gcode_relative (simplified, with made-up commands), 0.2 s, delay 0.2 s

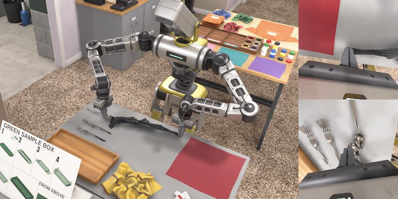R 410 -257 879, -1 1 -100, -100 1 1, 2. L 289 153 853, 1 -3 -100, -1 -100 3, 2. Base. Camera 1433 566 1952, -71 -38 -59, -50 86 5

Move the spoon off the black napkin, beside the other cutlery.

T1 G91 G1 X0.5 Y-2.9 Z-0.5 A0.0 B0.0 C0.0 S0.0
T2 G91 G1 X0.0 Y0.0 Z0.0 A0.0 B0.0 C0.0 S0.0
